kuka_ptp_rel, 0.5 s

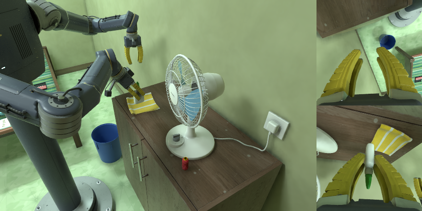R joints 72 -1 -94 105 72 -87 -99, 468 243 934, 31 42 -85, -81 59 0, 21. L joints -33 62 38 125 119 -126 9, 299 563 938, 3 -6 -100, -79 -61 1, 41. Camera 868 -526 1485, -30 76 -58, 94 34 -3

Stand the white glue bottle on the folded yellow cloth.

R: PTP_REL {A1 -6.14, A2 -10.09, A3 -2.76, A4 -11.67, A5 -6.07, A6 3.86, A7 -3.99}
R: GRIP(4.1)
L: PTP_REL {A1 0.02, A2 0.04, A3 -0.05, A4 0.01, A5 -0.01, A6 0.02, A7 0.04}
L: GRIP(40.0)
